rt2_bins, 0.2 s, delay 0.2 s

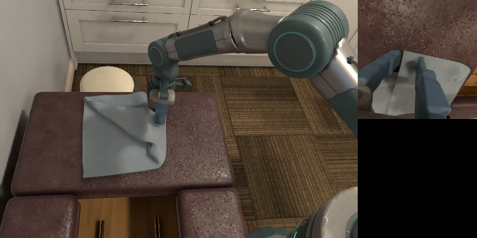R 683 9 16, -9 12 -99, -63 76 15, 39. Camera 327 482 786, 32 -53 -79, -77 -63 11

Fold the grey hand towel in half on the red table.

0 128 128 128 134 132 128 191
